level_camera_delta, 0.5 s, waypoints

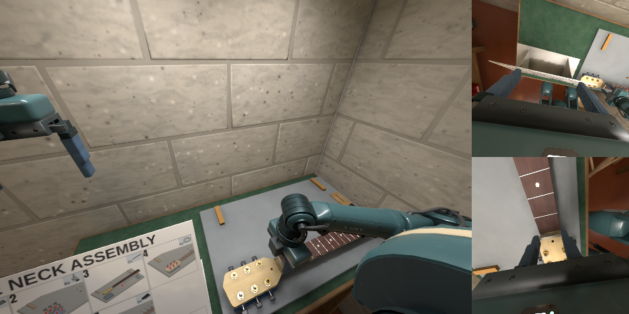R 129 489 225, -2 100 0, 36 1 -93, 42. L -315 163 198, 0 100 0, 93 0 37, 110. Base. Head -22 32. Camera 576, 0 53 85, 100 0 0

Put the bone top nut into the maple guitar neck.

R500506501500500500490 L500500500 B500500500 E500499
